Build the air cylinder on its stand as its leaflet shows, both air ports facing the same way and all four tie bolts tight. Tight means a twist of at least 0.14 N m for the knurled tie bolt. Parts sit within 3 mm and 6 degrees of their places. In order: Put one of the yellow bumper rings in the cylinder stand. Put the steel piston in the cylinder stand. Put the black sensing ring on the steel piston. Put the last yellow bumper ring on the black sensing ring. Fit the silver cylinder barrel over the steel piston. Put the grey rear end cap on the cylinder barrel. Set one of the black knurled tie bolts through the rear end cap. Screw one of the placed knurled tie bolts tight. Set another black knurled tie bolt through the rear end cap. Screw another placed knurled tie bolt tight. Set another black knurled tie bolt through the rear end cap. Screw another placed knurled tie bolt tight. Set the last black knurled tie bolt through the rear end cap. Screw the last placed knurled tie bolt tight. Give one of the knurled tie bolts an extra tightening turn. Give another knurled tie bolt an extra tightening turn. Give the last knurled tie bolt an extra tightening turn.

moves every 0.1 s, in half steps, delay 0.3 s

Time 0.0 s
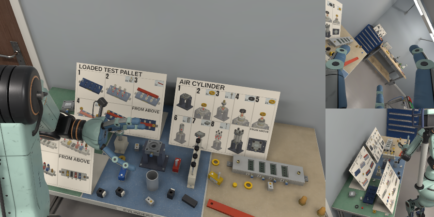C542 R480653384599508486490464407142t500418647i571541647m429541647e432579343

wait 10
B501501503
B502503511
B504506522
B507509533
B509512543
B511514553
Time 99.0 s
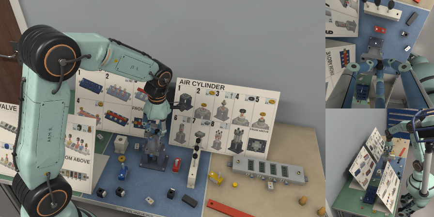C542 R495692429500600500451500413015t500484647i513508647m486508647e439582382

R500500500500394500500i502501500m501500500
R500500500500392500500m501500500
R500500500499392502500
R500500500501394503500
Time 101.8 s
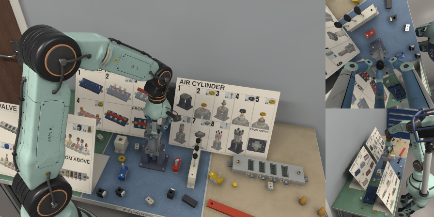C542 R495691430500600500407500464018t500484647i515509647m485509647e439582382

Rt500509496i488492493m511494494
Rt500510495i485491492m513493493
R500500500500508500500t500508496i488493494m510495495
R500500500500546500500
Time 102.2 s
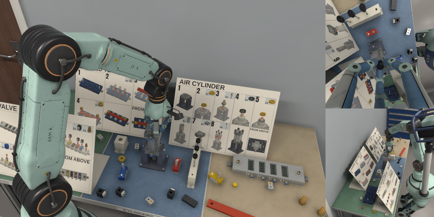C542 R495691430500600500409500458014t500486647i513508647m486508647e439582382

R500500500500586500500
R500500500500604500500i488493493m511494494
R499500502500608500500t500509495i486492492m512493493
R499500502500608500500t500510494i485492491m513493492
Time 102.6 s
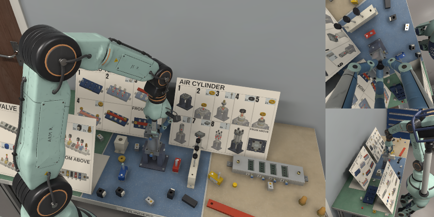C542 R495691430500600500402500481013t500487647i513508647m487508647e439582382

R499500502500608500500t500511494i484492491
R499500502498608499500m513493493
R499500502498608499500
R501500503501608498500
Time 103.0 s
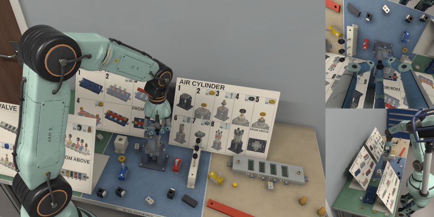C542 R495692429500600500419500559012t500487647i513507647m487507646e439582382

R501500503501606498500
R501500503500608500500
R501500503500608500500
R501500503500606500500
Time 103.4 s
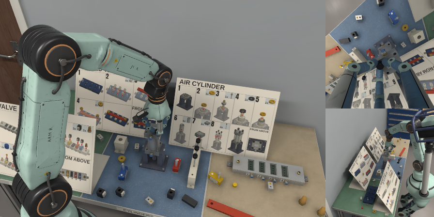C542 R495692429500600500498500600012t500486647i513507647m487507646e439582382

R501500503498606499500
R501500503498608499500
R501500503501608498500
R502500501501606498500
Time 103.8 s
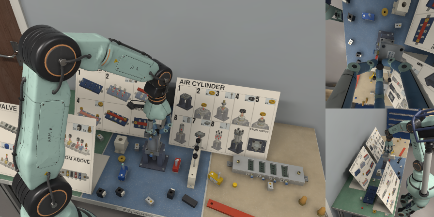C542 R495692429500600500564500577012t500486647i513507647m487507646e439582382

R502500501500608500500
R502500501498608499500
R502500501498608499500
R502500501501606498500
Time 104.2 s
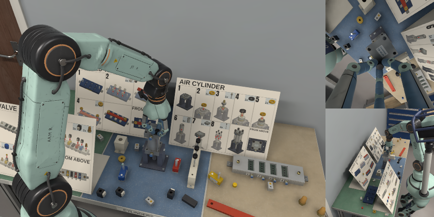C542 R495692430500600500600500506012t500486647i513507647m487507646e439582382

R502500501501608498500
R502500501498610499500i485493492
R502500501498608499500
R502500501501606498500
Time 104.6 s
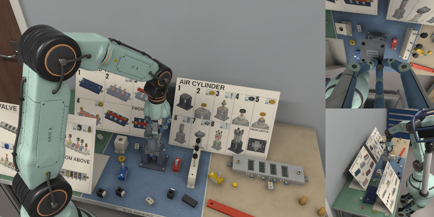C542 R495692430500600500572500431012t500486647i512507647m487507646e439582382

R501500498501606498500
R501500498500608500500
R500500500500600500500t500509496i489495495m511495495
R500500500498560499500t500503499i496498499m504498499
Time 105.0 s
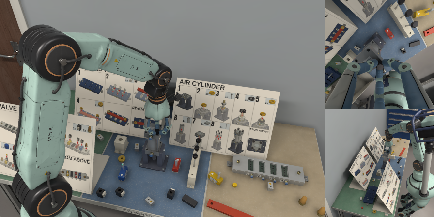C542 R495692430500600500499500400012t500487646i512507647m487507646e439582382

R500500500500508500500t500499500i501500500m499500500
R500500500500454500500t500497500i502501500m497501500
R500500500500414500500t500497499i502501499
R500500500500396500500
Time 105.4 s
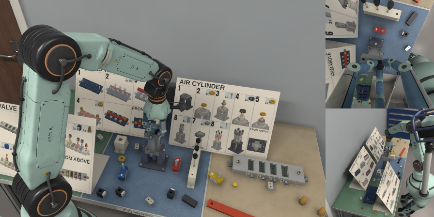C542 R495692430500600500446500416014t500486647i513508647m486507647e439582382

R500500500499392502500t500499500
R500500500499394502500t500499501i501501500m501501500
R500500500502392501500
R500500500502394501500t500499500
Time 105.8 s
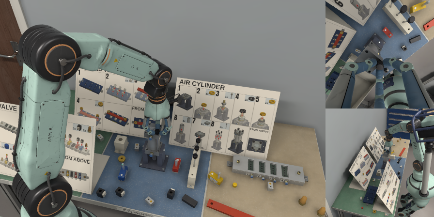C542 R495692430500600500506500400019t500483646i515509647m484508647e439582382

R500500500500394500500
R500500500500394500500
R500500500499394502500
R500500500499394502500
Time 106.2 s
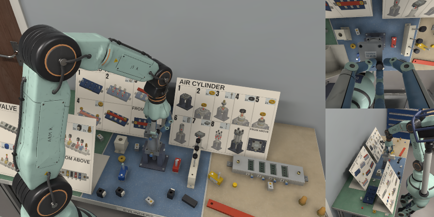C542 R495692430500600500577500436020t500482647i516509647m484509647e439582382

R500500500502394501500
R500500500502394501500
R500500500500394500500
R500500500499392502500
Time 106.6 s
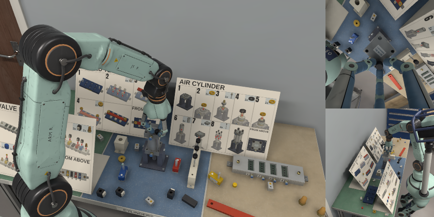C542 R495692430500600500599500512020t500482647i516510647m485509647e439582382

R500500500499392502500
R500500500500394500500
R500500500502394501500
R500500500502394501500
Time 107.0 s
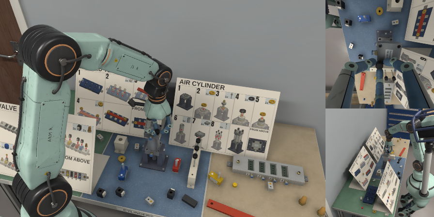C542 R495692430500600500559500580020t500482647i516510647m485509647e439582382

R500500500500394500500
R500500500500394500500
R500500500500394500500
R500500500500392500500
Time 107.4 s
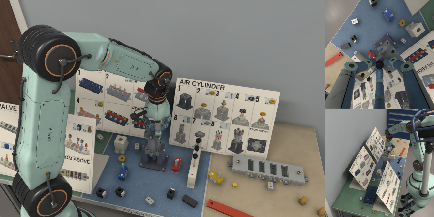C542 R495692430500600500483500599020t500482647i516510647m485509647e439582382

R500500500500392500500
R500500500500394500500
R500500500500394500500
R500500500500394500500
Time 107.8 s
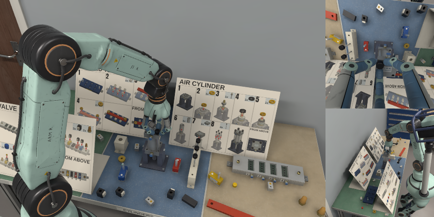C542 R495692430500600500417500555020t500482647i516510647m485509647e439582382

R500500500500402500500t500505500i496497500m504498500
R500500500500434500500
R500500500500472500500t500505500i496497500m505497500
Rt500501500i498499499m502499499
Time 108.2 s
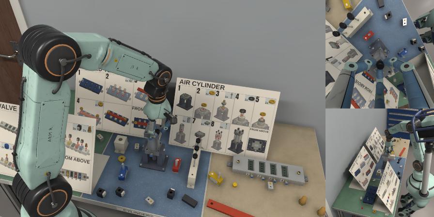C542 R495692430500600500402500479020t500482647i516509647m485509647e439582382

Rt500504497i493496496m507497496
Rt500508495i488492493m512494493
Rt500511494i485491491m515492491
R500500500500508500500i486491492
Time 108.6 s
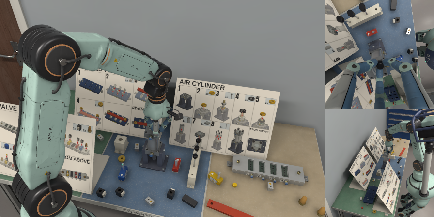C542 R495692430500600500409500459015t500485647i514509647m486507647e439582382

R500500500500544500500m514493492
R500498500500586500500
R500498500500604500500
R500498500500606500500i485493492
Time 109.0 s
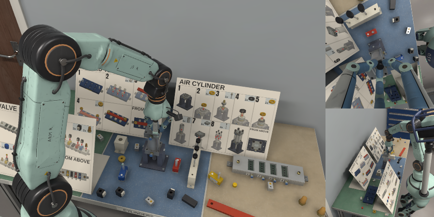C542 R495692430500600500406500465013t500486646i513507647m487507646e439582382

R500498500500608500500
R500500500500608500500
R499500502498606499500
R499498502498608499500
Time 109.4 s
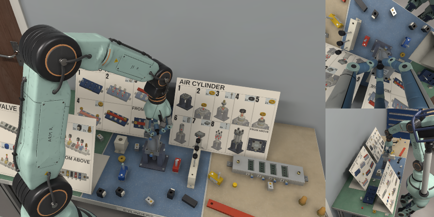C542 R495692430500600500409500541013t500486646i514507647m488507646e439582382

R499498502500608500500
R499500502501608498500
R499500502501608498500
R499498502500608500500i484495492m512492493
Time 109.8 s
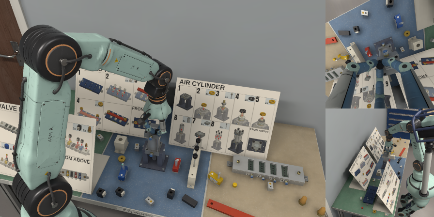C542 R495692430500600500468500595013t500486646i514506647m488507646e440582382

R499498502500606500500
R501500503500608500500
R501500503500606500500
R501498503498606499500
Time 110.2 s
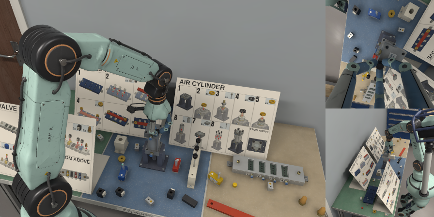C542 R495692429500600500547500588012t500486646i513507646m488507646e439582382

R501498503498608499500
R501500503501608498500
R502500501501606498500
R502498501500608500500i487494492m514494492
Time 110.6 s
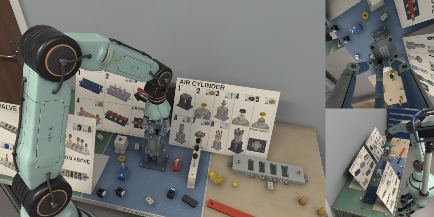C542 R495692429500600499597501526012t500486646i512507646m487506646e440582382

R501500503500610500500
R502500501499608497500
R502498501499608497500
R502498501500606500500
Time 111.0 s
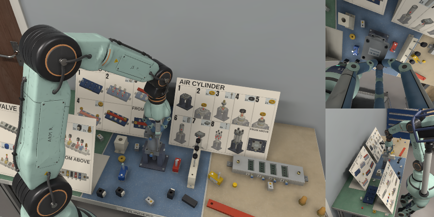C542 R495692430499600500585500448013t500486646i512507646m487506646e440582382

R502498501500606500500
R502498501498606499500
R500498500499608497500
R500498500501600498500t500507497i490495495m511494495
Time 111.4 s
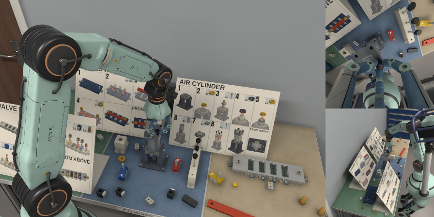C542 R495692430500600500520500402013t500486646i512508646m487507646e440582382

R500498500500558500500t500502499i496498498m504498498
R500498500500510500500t500499500i501500500m499500500
R500500500500454500500t500497500i502501500m498501500
R500500500500412500500t500498500
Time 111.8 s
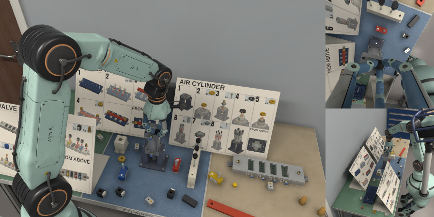C542 R495692430500600500448500414013t500486646i513508646m487507646e439582382

R500500500500396500500
R500500500500394500500
R500500500499394502500
R500500500499392502500
